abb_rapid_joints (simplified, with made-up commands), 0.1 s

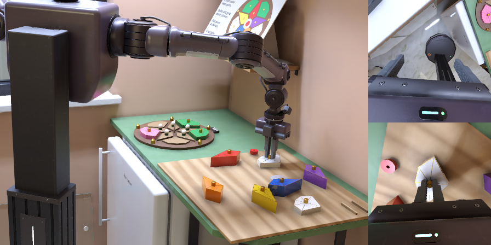R joints 83 80 -109 71 -65 7 -78, 393 -594 45, 0 0 -100, -33 -95 0, 11. L joints -9 139 43 124 -77 53 154, 358 216 415, 0 0 -100, 0 -100 0, 110. Torso joints 842. Base. Camera -1447 -763 755, 92 24 -32, 27 -96 5
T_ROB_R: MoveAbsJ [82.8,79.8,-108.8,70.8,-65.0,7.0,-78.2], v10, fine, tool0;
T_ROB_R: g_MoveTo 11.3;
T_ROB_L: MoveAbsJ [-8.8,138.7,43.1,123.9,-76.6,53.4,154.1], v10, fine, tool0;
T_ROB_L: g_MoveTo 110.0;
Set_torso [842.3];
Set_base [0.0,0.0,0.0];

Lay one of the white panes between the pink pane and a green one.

T_ROB_R: MoveAbsJ [83.9,80.7,-107.8,71.6,-67.1,6.4,-76.1], v100, fine, tool0;
T_ROB_R: g_MoveTo 0.1;
